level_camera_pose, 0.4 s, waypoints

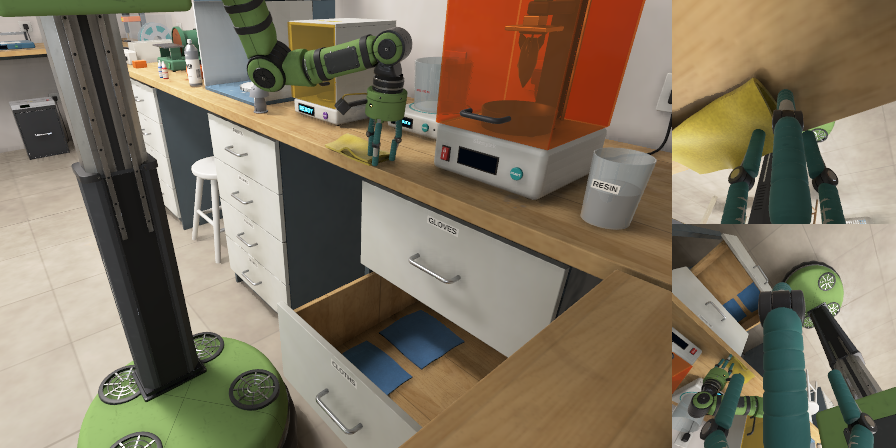R -124 -76 525, 0 100 0, -78 0 -62, 102. L 94 317 927, -7 99 9, 60 11 -79, 45. Camera 1196, -1 47 88, 100 1 0
R469481381500600500422500438102 L523579482493599509560511421045

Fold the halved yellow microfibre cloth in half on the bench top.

L524581482494599508560511421045
